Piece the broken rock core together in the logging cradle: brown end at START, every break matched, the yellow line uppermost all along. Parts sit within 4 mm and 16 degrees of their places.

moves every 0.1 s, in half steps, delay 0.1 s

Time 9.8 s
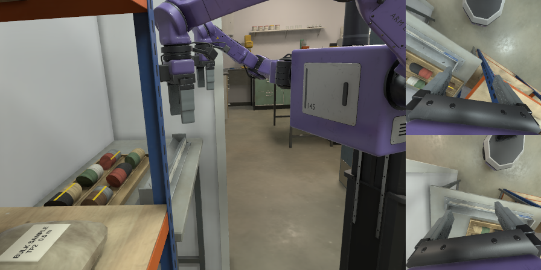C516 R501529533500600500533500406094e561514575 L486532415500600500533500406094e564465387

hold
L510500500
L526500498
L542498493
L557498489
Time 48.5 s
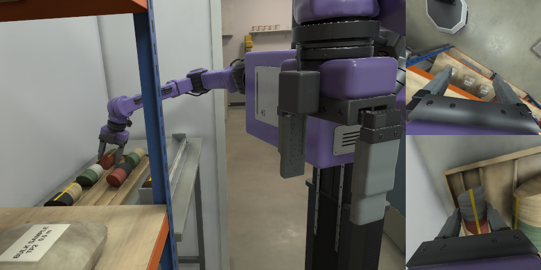C516 R404591510466594502594534492057e495523549 L529532316500600500533500406094e602519305

R506500501500500517487
R506500501500498517500
hold
hold
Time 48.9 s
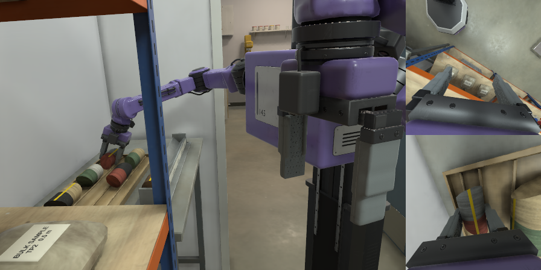C516 R405591510459591503591541493051e497522551 L530532316500600500533500406094e602519305

hold
R498502501500500500490
hold
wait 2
R501494502
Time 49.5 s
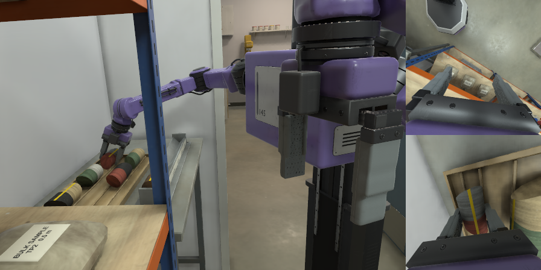C516 R405591510458591502591542493051e498522551 L530532316500600500533500406094e602519305

R501486502
R500470503
R500452500500500500500
R502438499500498497500
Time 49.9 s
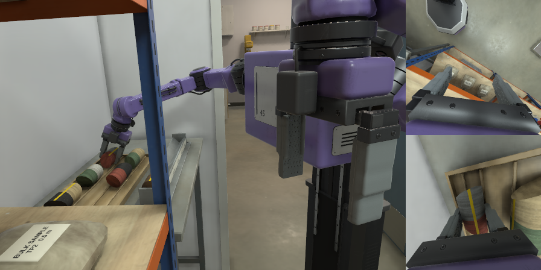C516 R405588510458591502591542493051e498521552 L529532316500600500533500406094e602519305

R502430499502494493500
R502436499506484491500
R502446496512472489500
R505460494514462489500
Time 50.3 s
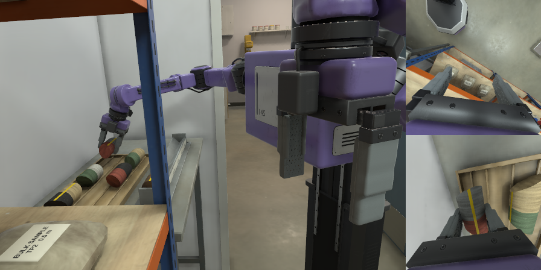C516 R405579510462592502592538498051e498520552 L529532316500600500533500406094e602519305

R507468490516458488500
R512478489515456486500
R515484486515456486500e486506488
R518490487514454485500
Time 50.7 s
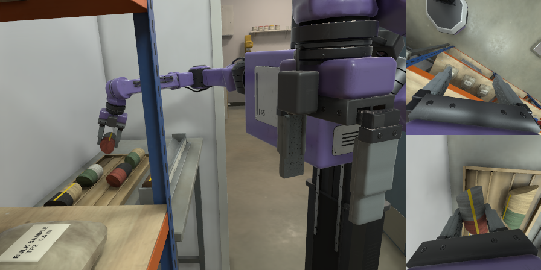C516 R406574509468595502593531522051e496519551 L529532316500600500533500406094e602519305

R521494484514454485500
R522496483512454486500
R525496481512454486500
R530496480509454486500
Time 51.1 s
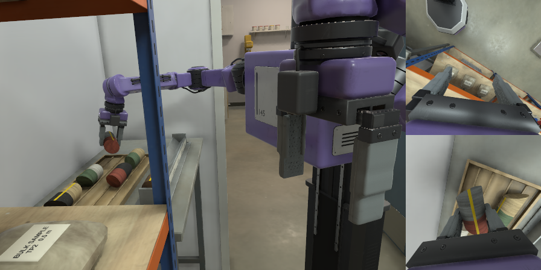C516 R409574506476597501586521547051e495520549 L529532316500600500533500406094e602519305

R533496477509454486500
R535496476508454487500
R537496472509454488500
R538496471508452491500
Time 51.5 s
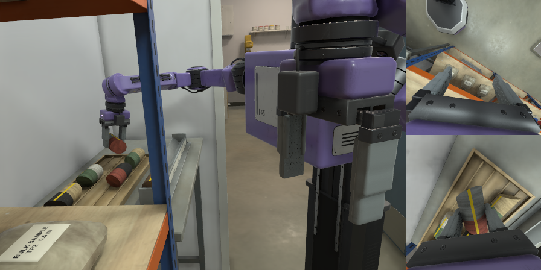C516 R415574502484599501570511571051e494520549 L529532316500600500533500406094e602519305

R540496470507452492500
R541498469507452492500
R543498470506452495500
R543498467506452498500
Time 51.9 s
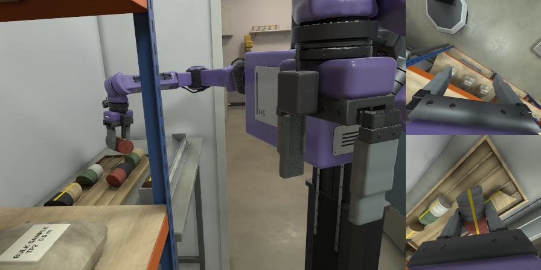C516 R420574498487599501552506585051e494520549 L529532316500600500533500406094e602519305

R545498466506450498500
R546498465506450498500
R546496465506450498500
R546496465506452501500
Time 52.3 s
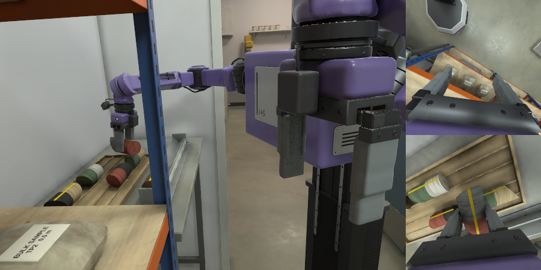C516 R427574492488599501526502596051e495519549 L529532316500600500533500406094e602519305

R546496465506452501500
R547498467506452501500e507504502
R547498467506452498500e504508502
R547498467506452498500
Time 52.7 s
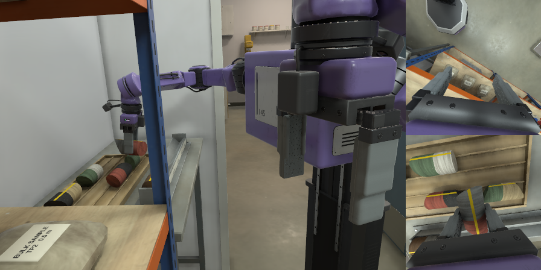C516 R435574487487599501500499600051e496519550 L529532316500600500533500406094e602519305

R547496467506450498500
R547496467506450501500
R546496468506450501500
R544496469506452501500
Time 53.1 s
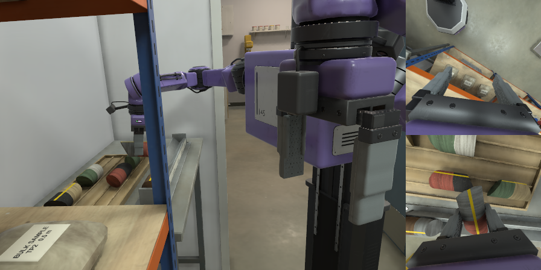C516 R443574481488599501469495595051e496520550 L529532316500600500533500406094e602518305

R543496467506452498500
R541498469506452498500
R540498470506452498500
R539498473506450501500
